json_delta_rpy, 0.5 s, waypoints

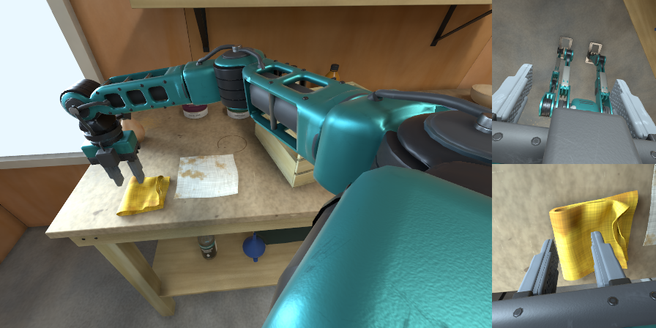R 560 -171 53, -1 -2 -100, -65 -76 2, 40. L 355 107 245, 0 0 -100, 0 -100 0, 94. Camera 93 -65 439, 47 -58 -67, -77 -64 0

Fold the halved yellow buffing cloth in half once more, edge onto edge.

{"right": {"position": {"x": -9.1, "y": -37.6, "z": -23.4}, "rotation": {"roll": 0.7, "pitch": -0.5, "yaw": 0.0}, "grip": 0.14}, "left": {"position": {"x": 0.1, "y": 0.2, "z": -0.1}}}
